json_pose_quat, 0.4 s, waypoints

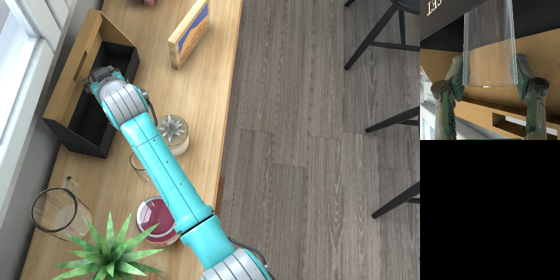R 1049 639 111, 60 52 -61, -65 76 0, 51. Camera 565 312 960, 39 4 -92, 13 -99 1
{"arm": {"position": [1.049, 0.639, 0.111], "rotation": [0.414, -0.312, 0.841, 0.154], "gripper": 0.051}}

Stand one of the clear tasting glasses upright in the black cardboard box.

{"arm": {"position": [1.048, 0.640, 0.105], "rotation": [0.410, -0.314, 0.843, 0.150], "gripper": 0.043}}
